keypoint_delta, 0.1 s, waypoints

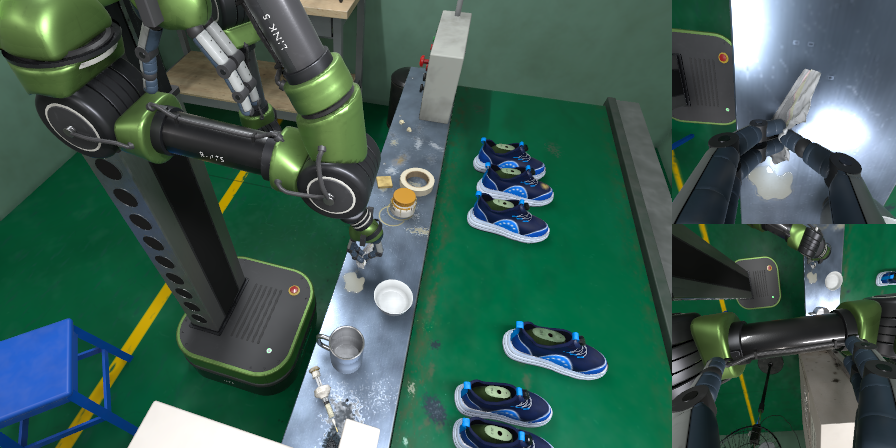R -185 281 467, 0 100 0, 96 0 -29, 126, tips 0 -75 146, 12 74 147, -12 74 147. L 70 916 646, 0 100 -1, 96 -1 -29, 0, tips 0 5 142, 12 -7 144, -12 -6 144. Camera 1680, -1 77 64, 100 1 0

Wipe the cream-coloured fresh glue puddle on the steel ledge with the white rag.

R500500500500500499500500499 L501503505501499502501499502t500487494i500511495m500511495
